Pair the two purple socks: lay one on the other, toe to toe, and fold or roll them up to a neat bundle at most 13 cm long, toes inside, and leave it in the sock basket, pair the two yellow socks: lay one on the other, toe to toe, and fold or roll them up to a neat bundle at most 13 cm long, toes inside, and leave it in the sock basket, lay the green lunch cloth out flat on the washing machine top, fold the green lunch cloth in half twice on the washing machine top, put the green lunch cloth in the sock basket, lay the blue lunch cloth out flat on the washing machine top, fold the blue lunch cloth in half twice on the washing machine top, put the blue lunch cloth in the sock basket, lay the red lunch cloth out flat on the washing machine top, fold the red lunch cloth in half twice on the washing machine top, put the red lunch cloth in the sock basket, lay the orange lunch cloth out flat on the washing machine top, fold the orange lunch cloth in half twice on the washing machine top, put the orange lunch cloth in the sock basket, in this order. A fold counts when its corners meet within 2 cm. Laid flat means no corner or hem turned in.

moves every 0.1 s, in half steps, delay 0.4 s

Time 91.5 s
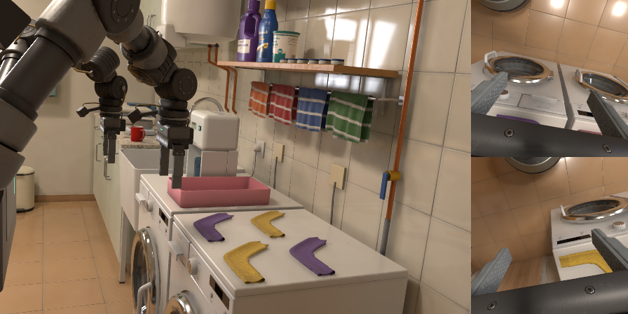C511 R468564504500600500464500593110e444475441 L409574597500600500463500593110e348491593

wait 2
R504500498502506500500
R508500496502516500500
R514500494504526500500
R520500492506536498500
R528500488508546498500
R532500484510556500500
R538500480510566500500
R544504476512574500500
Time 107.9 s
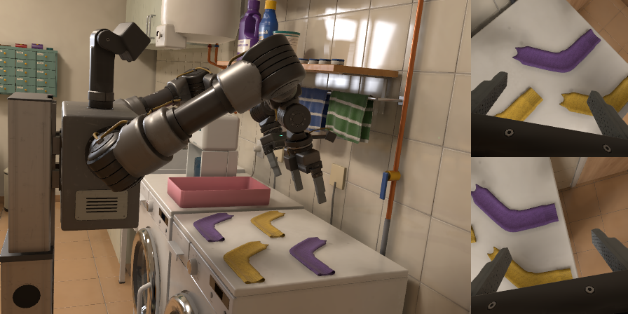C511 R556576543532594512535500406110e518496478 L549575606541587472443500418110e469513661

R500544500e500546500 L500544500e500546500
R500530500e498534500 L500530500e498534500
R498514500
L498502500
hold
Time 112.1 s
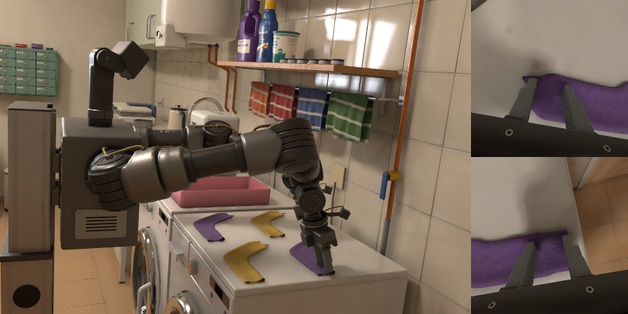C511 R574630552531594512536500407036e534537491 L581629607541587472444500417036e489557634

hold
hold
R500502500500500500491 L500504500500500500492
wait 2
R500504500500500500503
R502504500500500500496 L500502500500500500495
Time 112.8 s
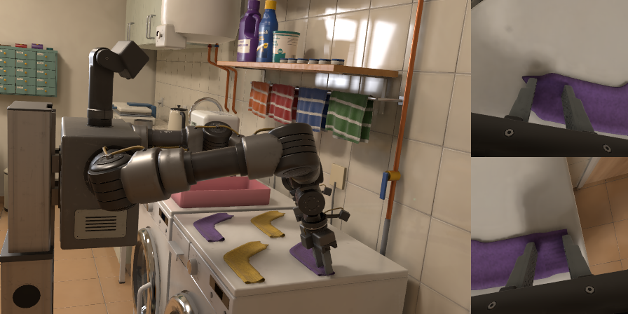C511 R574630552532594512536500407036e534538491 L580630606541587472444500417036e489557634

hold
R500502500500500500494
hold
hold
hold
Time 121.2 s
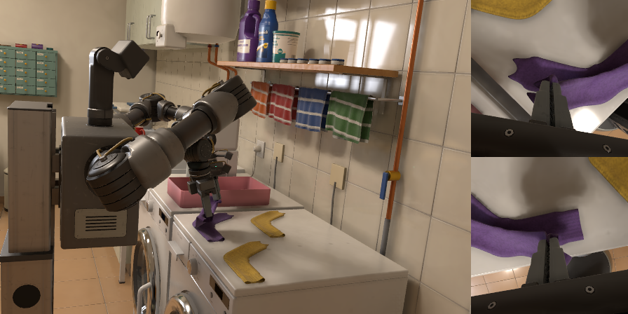C511 R490616603524597509536500407003e500519551 L495616650531593479445500417003e425541701

R508530498 L510530498
R508530498 L508530498
R508528500 L508528500
R506526498 L506524500
R504518498 L506518500
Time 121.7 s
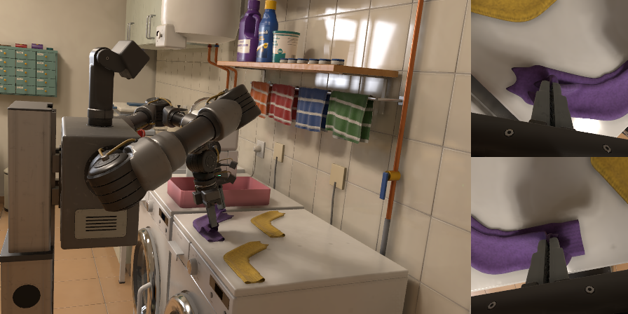C511 R494624603524597509536500407003e504525552 L499624650531593479445500417003e429546700

R504512498 L502512498
L502506498
hold
hold
R500502500
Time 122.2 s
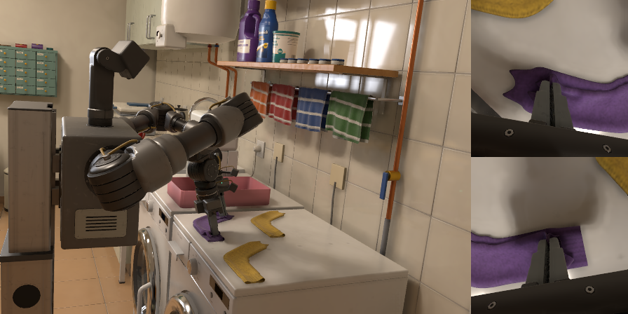C511 R495630603524597510536500407003e505529553 L501629650532593479445500417003e431549700

hold
L500502500
R500504500 L500504500
R502504498500500500510 L500504500500500502510
R502504498500500500505 L502504502500500502506
R502504494498500500511 L504504504500500500512
R504504492 L506502508
R504504490500500500515 L506502510500500500510
R506504488 L508504512
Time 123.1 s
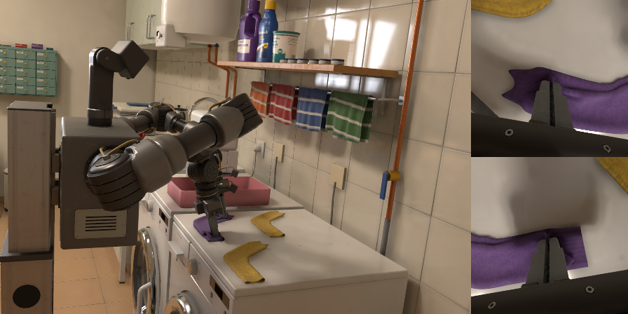C511 R495630602524596510536500407009e505529553 L501629650531593479445500417006e432549700

R506504486500500500508 L506504510500500502508
R506504486 L506502510
R506504490500500500507 L506504508502500500507
R504504492 L506504508
R504504494
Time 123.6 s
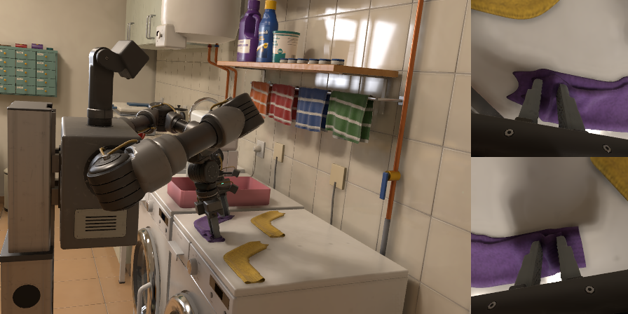C511 R496630600524596510536500407027e507529551 L502629652531593479444500417028e432549700

hold
hold
hold
R502492498 L500502500500500500491
R502480498 L500502500500500500490
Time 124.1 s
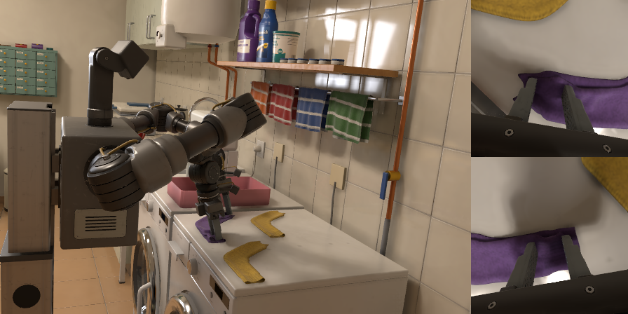C511 R497630599524596510536500407035e508528550 L503629653531593479444500417036e432549700

R500466500 L498502498500500500490
R500458500e490466488 L496504494500500500490e502494498
R508458492 L494504492500500500490
R518462482 L494502492500500500494
R532462468 L494504490
R544460456 L496504490502500500497
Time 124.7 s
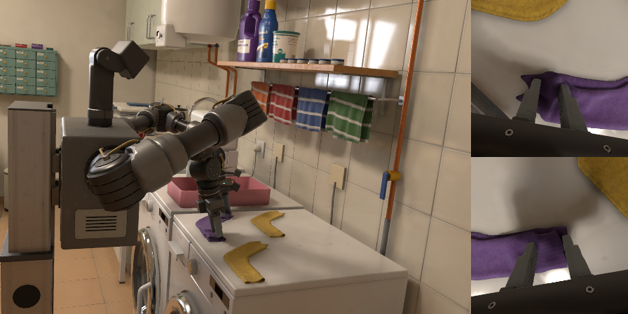C511 R497625598524596510536500407035e507524548 L503629653531593479444500417019e432549700

R554460442 L494504490
R563462431 L494504492
R569462427e531470406 L496504494
R571464425e527472404 L498504496
R569466427e521478406
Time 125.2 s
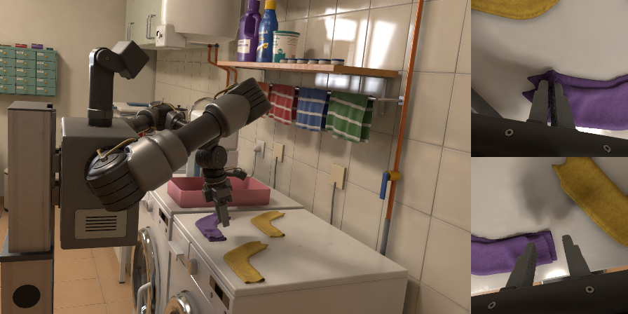C511 R504615591525596510536500407035e512516535 L502629651532593479444500417006e432548699

R567468427
R559474436
R552478446498500500500
R538484460
R524490476
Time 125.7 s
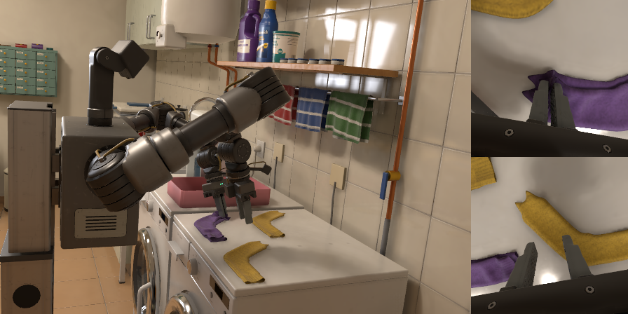C511 R521606573524596510536500407035e519511511 L501630650532593479444501417006e432548699

R512496488
hold
hold
hold
L498496498
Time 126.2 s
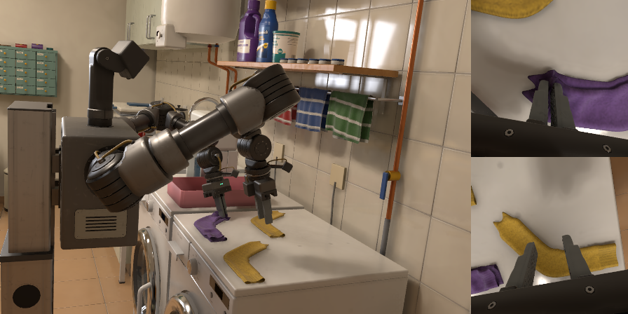C511 R531601562524597509537500407035e520510499 L501629650532593479444501417006e432548699

L496488494500498502500
L494478490500498504495
L490470486502496504500
L488466482502496504500
L488466480502494504500
L484470476502492504500
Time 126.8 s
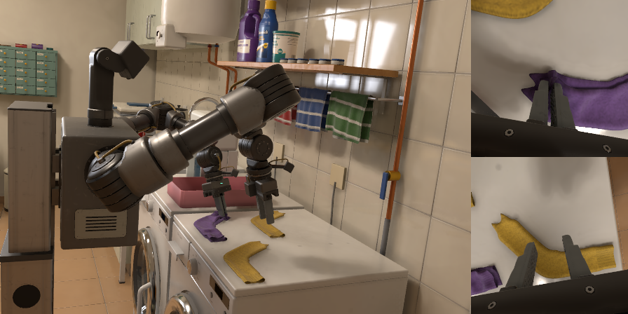C511 R531601562524597509536500407035e520510499 L501628649531593480445500416006e432547699

L480474472504488506500
L474478464504482508500
L472480458504478508500
L474484458504476508500
L480490460504474508500
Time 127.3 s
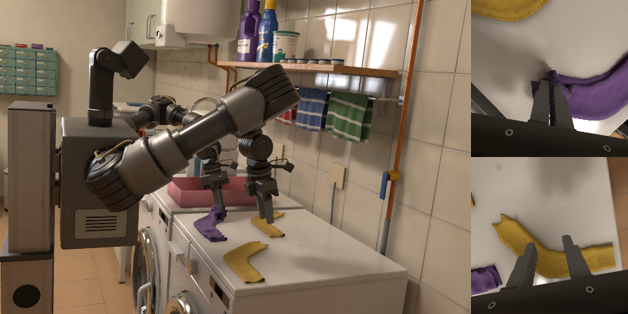C511 R531601562524597509536500407035e520510499 L498621645529594482449500414004e434542697

L488498462502474510500e548466458
L494504462502474510500e552472456
L498508462502474510500
L500512460502474508500
L500514464502478508500
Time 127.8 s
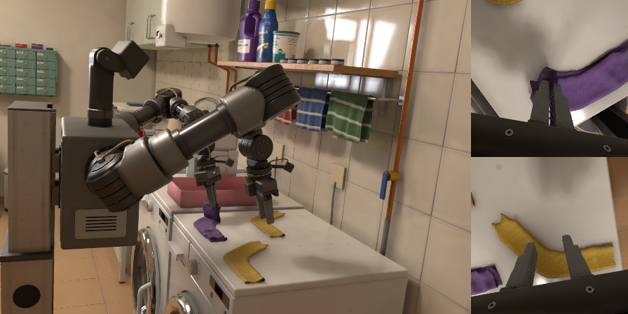C511 R531601562524597509536500407035e520510499 L491616634525596492468500405004e445532688

L500516468500482508500
L500520474500486506500
L500526478500490504500
L500530480500492504500
L500532482500494504500
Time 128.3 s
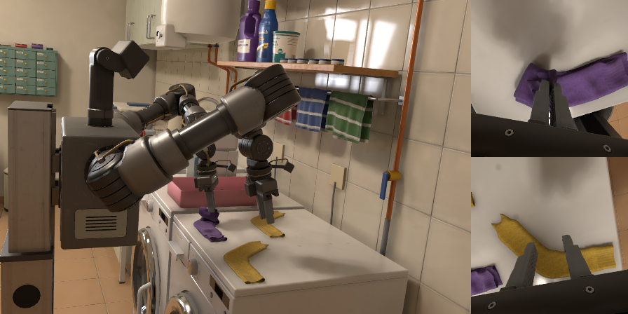C511 R531601562524597509536500407035e520510499 L491619625518598498489500401004e457529678

L500526486
L498520492500498502500
L500510496
hold
hold
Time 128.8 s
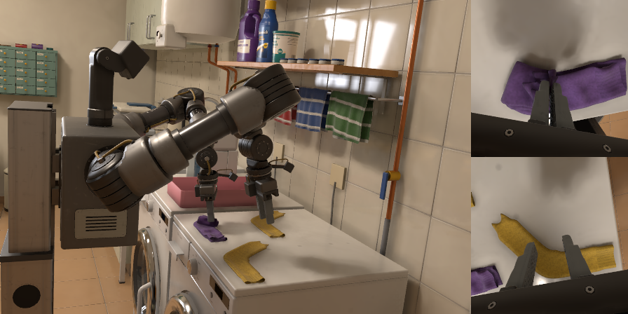C511 R531601562524597509536500407035e520510499 L491626619514599500496500400004e465534673

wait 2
L500500500500500500510
L500500500500500500506
hold
L500500498
hold
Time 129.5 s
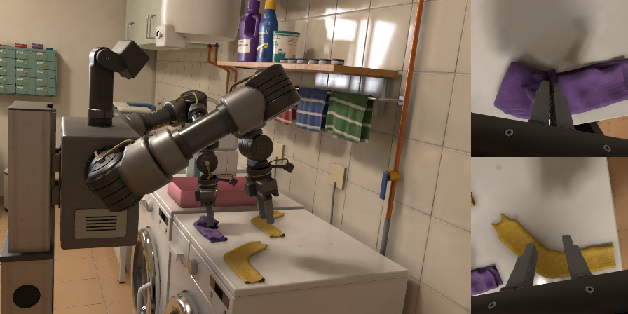C511 R531601562524597509536500407035e520510499 L491628619514599500497500400004e465535672

hold
L500500500500500500510
hold
L500498498500500500520
L498498496
L498496494
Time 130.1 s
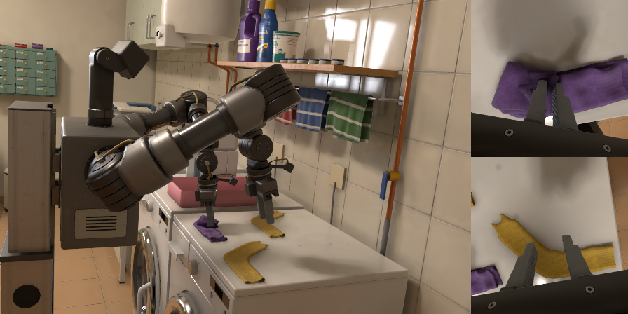C511 R531601562524597509536500407035e520510499 L491628618514599500497500400010e466534672

L500488494500498500500
L500478496500496500504
L500468496500494500500
L498464494500492500500e490464492
L498468492500490500500
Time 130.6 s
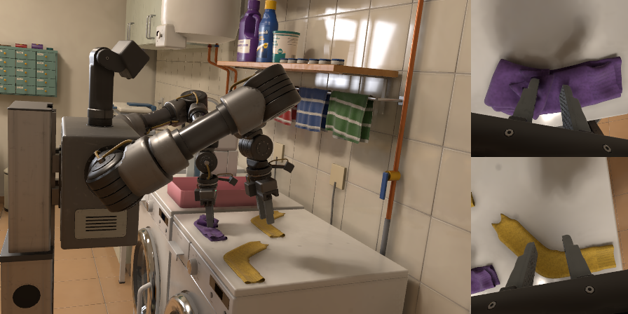C511 R531601562524597509536500407035e520510499 L491626618514599500497500400030e466534671

L500476490500488500500
L504488486500486502500
L508498480500484502503
L510504470500482502500
L512506460498480502500
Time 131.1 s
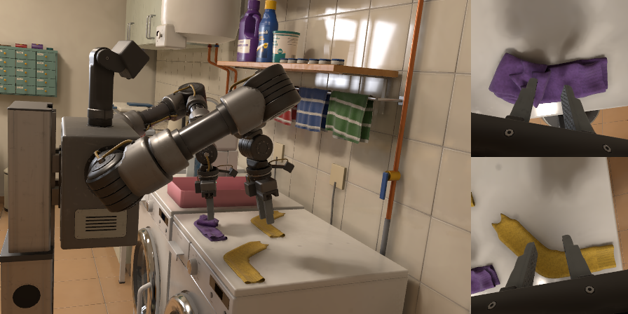C511 R531601562524597509536500407035e520510499 L490619616514599501505500400034e464527669

L514508454498476504500
L516508454500476504500
L516506458500478504500
L512506462498482504500
L508506470498486502500
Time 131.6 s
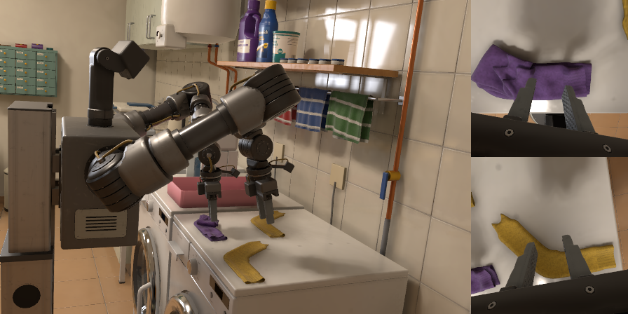C511 R531601562524597509536500407035e520510499 L493620608511599502522500402037e471527660

L506504480500492502500
L504500490500496500500
hold
hold
L498500502500500500497
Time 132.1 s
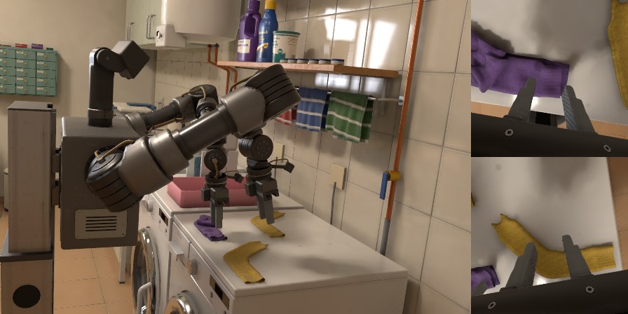C511 R531601562524597509536500407035e520510499 L496621599508600503536500407037e476528651

L500506502500500502500
L500514500498500504497
L500522500498500506500
L500528500498500506497
L498532500496500508500e508522502
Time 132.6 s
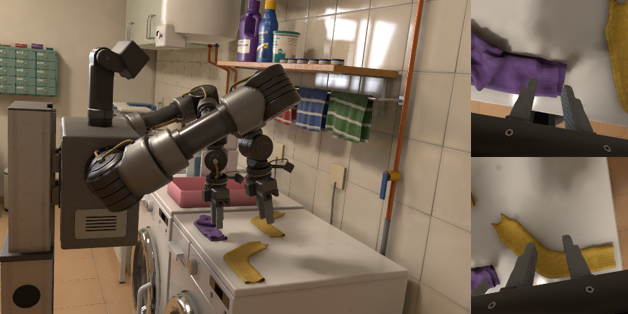C511 R531601562524597509536500407035e520510499 L496621599508600503536500407034e477528651

L498532500496500508500
L500526500498500506500
L500520500498500504497
hold
L498504500
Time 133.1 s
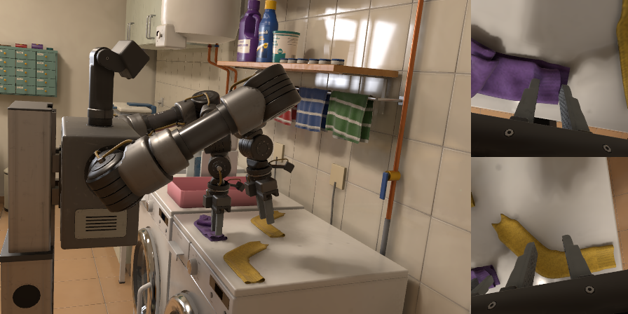C511 R531601562524597509536500407035e520510499 L496628599502600501536500407028e479534652

hold
hold
L500504500500500500493
hold
L500504502500500500496
L498504504
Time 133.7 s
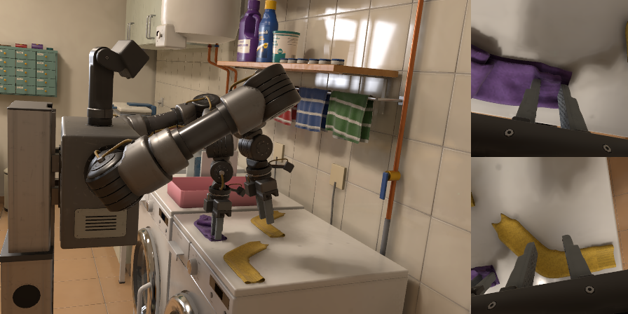C511 R531601562524597509536500407035e520510499 L496630599500600500536500407026e479536652

L498504504500500500494
L498504506
L498504506500500500497
L496504508
L496504506500500500503
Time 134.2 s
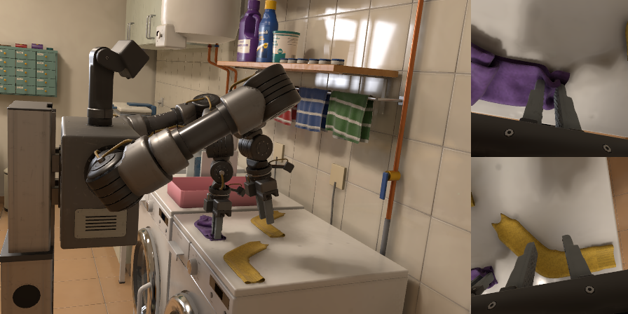C511 R531601562524597509536500407035e520510499 L496630599500600500536500407010e479536652

hold
hold
L500504502500500500495
hold
L498504504
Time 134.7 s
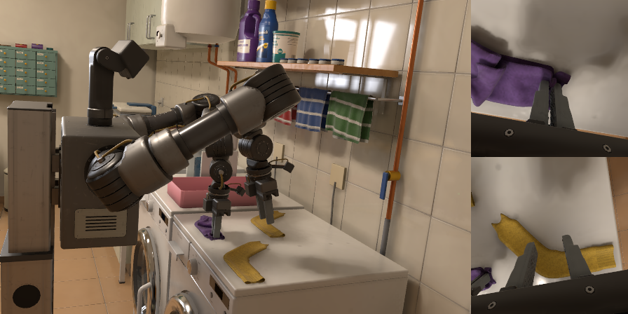C511 R531601562524597509536500407035e520510499 L495630600500600500536500407006e478536653

hold
hold
hold
L498500504498502500500
L498494506496502498500
L498486508492502496500
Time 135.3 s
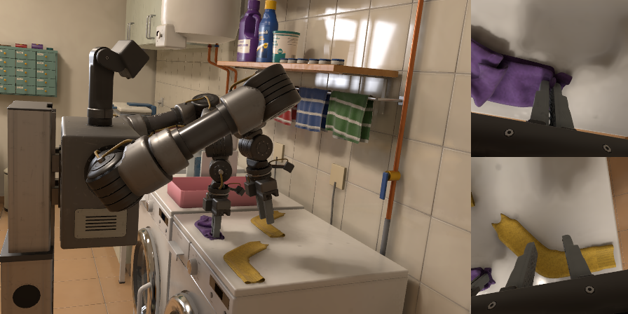C511 R531601562524597509536500407035e520510499 L495630601500600499537499407004e478536654

L496478510490502496500
L496474512488504496500
L496474512488504494500
L496480510490502496500
L496486506492502498500
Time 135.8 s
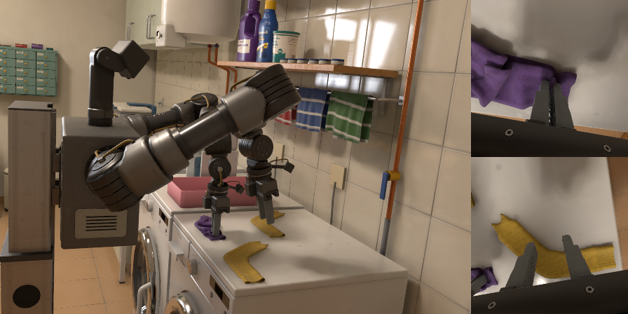C511 R531601562524597509536500407035e520510499 L495628602502600495535494407004e475535659

hold
hold
hold
L500500500
hold
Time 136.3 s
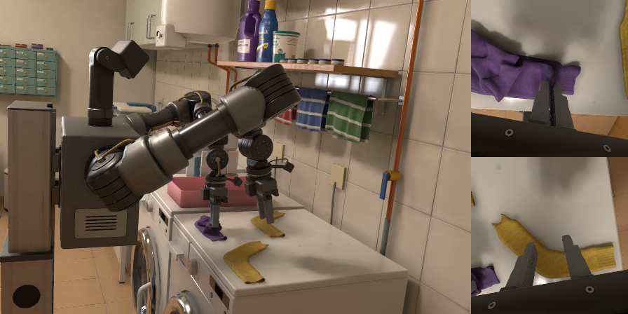C511 R531601562524597509536500407035e520510499 L494623604505599487533486407004e469534667

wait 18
L498496504498502498500
L496492510494504498500
L494486520488506496500
L490482528484508496500
L488480534480510496500
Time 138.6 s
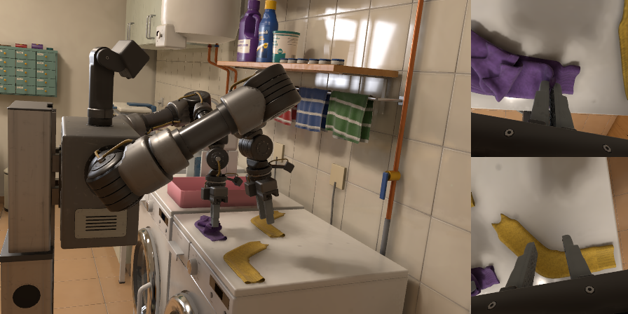C511 R531601562524597509536500407035e520510499 L494623604505599487532486406004e469534667

L488480534478512494500
L488484534478514494500
L488488534480514494500
L490496534478512496500
L492502532478512496500
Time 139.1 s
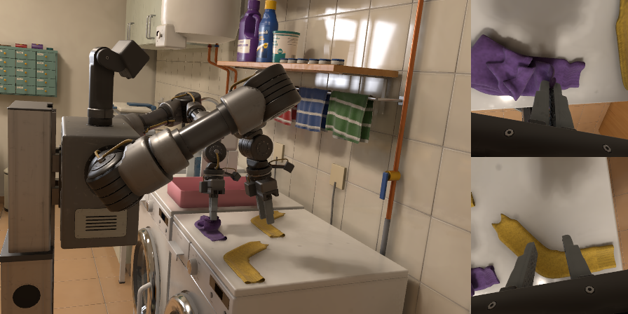C511 R531601562524597509536500407035e520510499 L492619611507596472524471407004e456537682

L494508532478512496500
L496512532478512496500e448530534
L494514528478512498500
L496514526480510498500
L496516522484508498500
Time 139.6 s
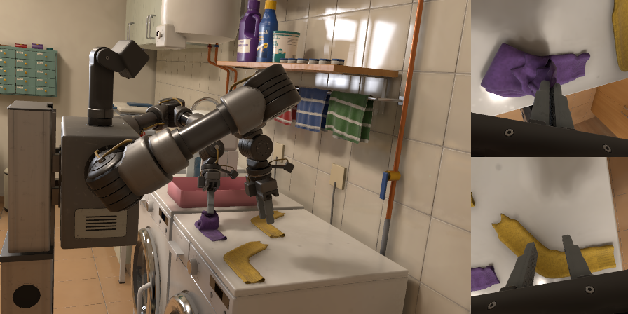C511 R531601562524597509536500407035e520510499 L489618620507589454513454412004e441545695

L496520520486506498500
L496520516490506500500
L498520516492506500500
L498516510494506500500
L500512508494504500500
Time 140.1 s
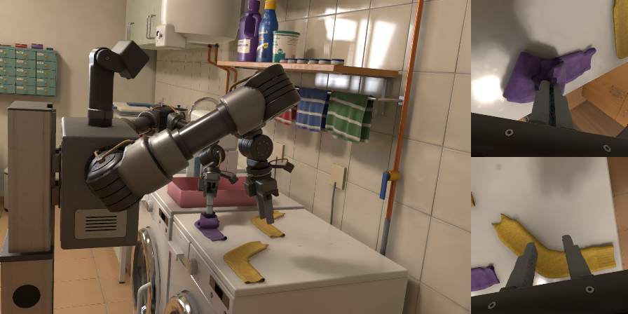C511 R531601562524597509536500407035e520510499 L488622626504580440505440420004e432552700

hold
hold
hold
hold
hold
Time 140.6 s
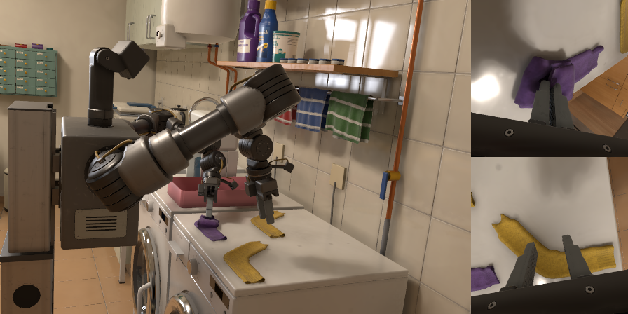C511 R531601562524597509536500407035e520510499 L488626629501576436502436424004e431555701

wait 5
L500500498500500500510
L500498496500500500511
L500496494
L500496494500500500508
L500496494
L500496496
L500494500
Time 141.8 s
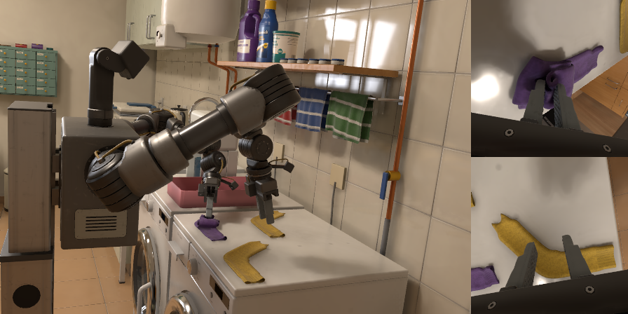C511 R531601562524597509536500407035e520510499 L488625628501577436502436423015e432555701

L500494506
L500496512
L500496516500500500503
L500496520
L500494520500500500504
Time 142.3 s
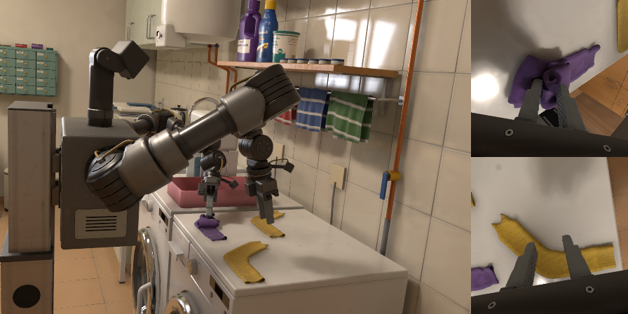C511 R531601562524597509536500407035e520510499 L488624628501577436502436423022e431554701

L500494518
L500492514
L500488512504498500500
L500480510508496500500
L502474508512494500500
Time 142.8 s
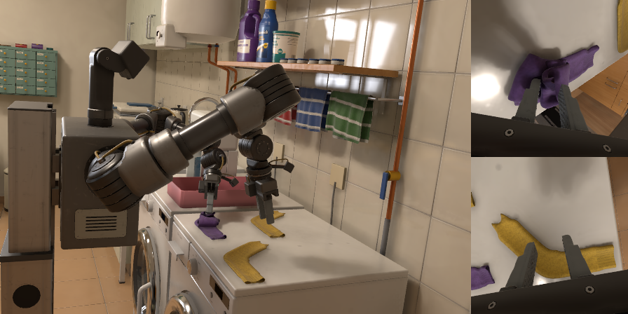C511 R531601562524597509536500407035e520510499 L488623632501577436502436424026e429554701

L502470508514494502500
L500472506514496502500
L500480504510496500500
L500490502506498500500
hold
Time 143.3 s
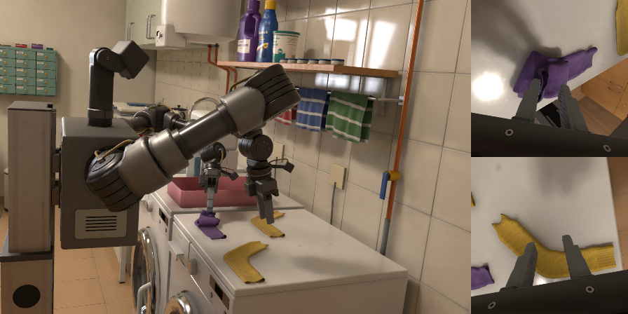C511 R531601562524597509536500407035e520510499 L488618635503581441505441419026e428549701

hold
hold
L502500492502498500500
L502500482506496500500
L504502468512496502500e528484488
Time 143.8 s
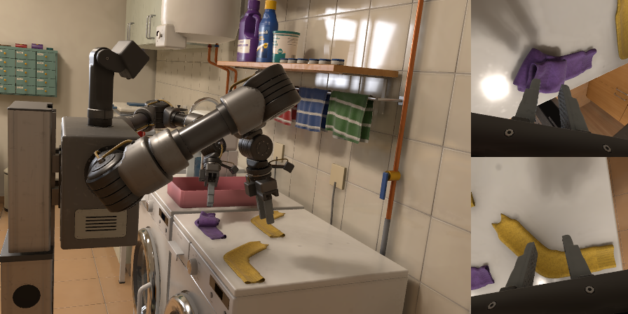C511 R531601562524597509536500407035e520510499 L488615636504584446506446416026e429547701

L508502458516494504500e544474478
L510504446520490504500
L512504440522488504500
L512504438524488504500
L512506440526488506500
L512506442526488506500
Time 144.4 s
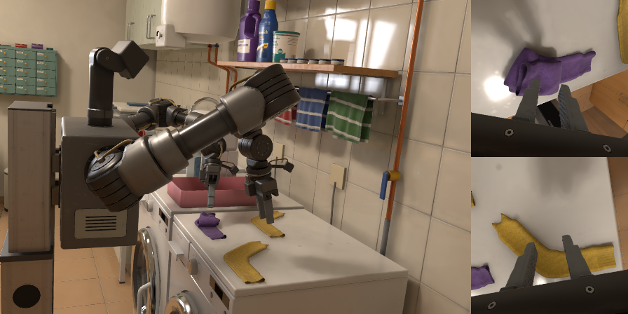C511 R531601562524597509536500407035e520510499 L490616629505588453511453412026e437543696

L512508448524488504500
L512512452524488504500
L512516456524488506500e571474411
L514522458524486506500e569480405
L514528460524486506500
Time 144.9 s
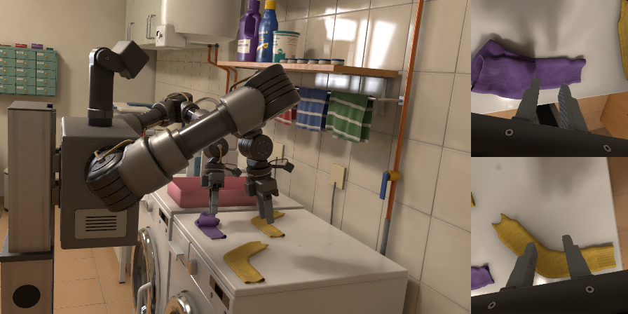C511 R531601562524597509536500407035e520510499 L493617614504596474522474406026e458535680

L510532468520488506500
L506530478514492504500
L504526490508496502500
L500524496
L500522500
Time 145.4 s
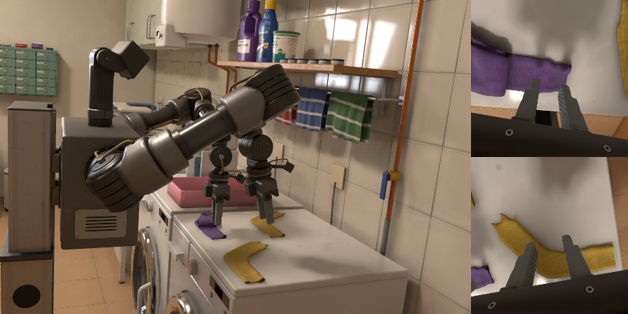C511 R531601562524597509536500407035e520510499 L496623603501600495534495406026e474532658

L498520500
L500516500
L500512500
L500506500
hold
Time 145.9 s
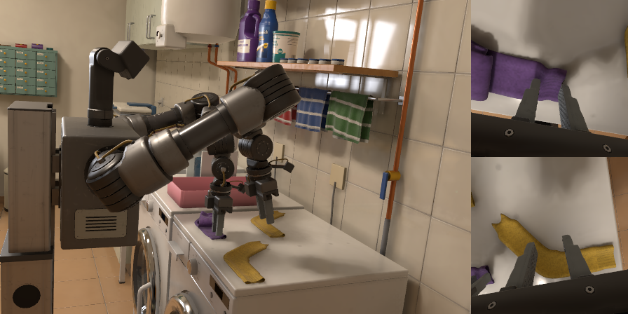C511 R531601562524597509536500407035e520510499 L496629601500600500536500407026e478536654

hold
L500504500500500500492
L498504502500500500490
L498504504
L498504506500500500491
L498504508
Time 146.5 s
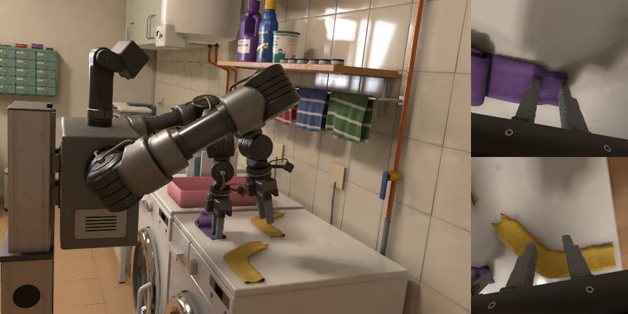C511 R531601562524597509536500407035e520510499 L496631601500600500536500407026e478537654

L496504508500500500497
L496504508
L496504508
hold
L498504506
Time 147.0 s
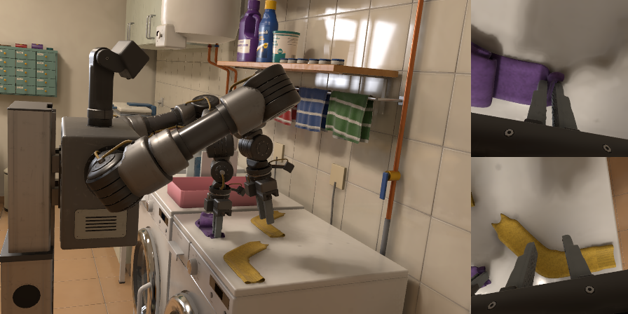C511 R531601562524597509536500407035e520510499 L496631602500600500536500407004e478537655

hold
hold
hold
L498498504498502500500
L498490506496502498500
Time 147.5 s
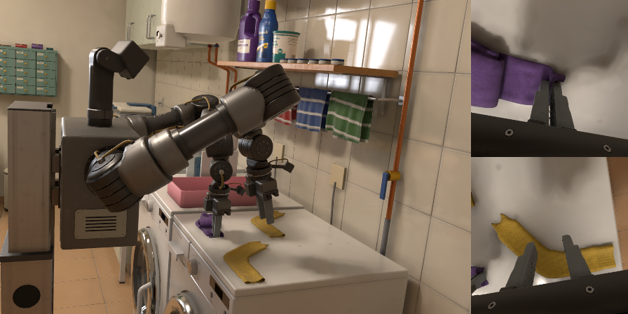C511 R531601562524597509536500407035e520510499 L496631603500600500537500407004e477537656

L496480510490502496500
L496472514488502496500
L494468516486504494500
L494468516484506494500
L492472520482506494500
L490474526480504494500e443500566
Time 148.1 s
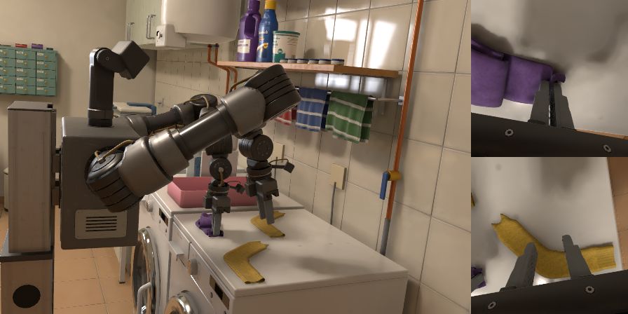C511 R532601562524597509536500407035e520510499 L495628605502600495535495407004e473535662

L488476530478506492500
L486476534476506492500
L484482534476506494500
L486488532476508494500
L488496530478508494500
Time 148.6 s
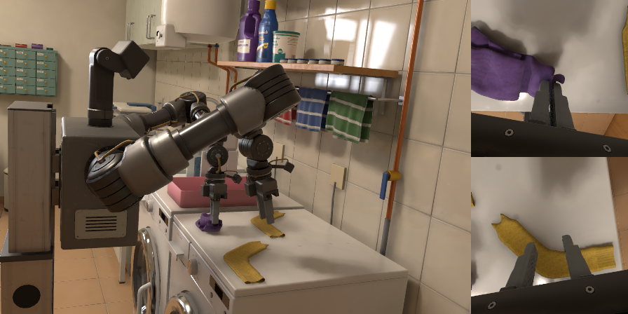C511 R532601562524597509536500407035e520510499 L493621610507598480531479407004e460535678

L490500530478508494500
L490506528476508496500
L492510526476510496500
L492512524480508496500
L494512522482506496500
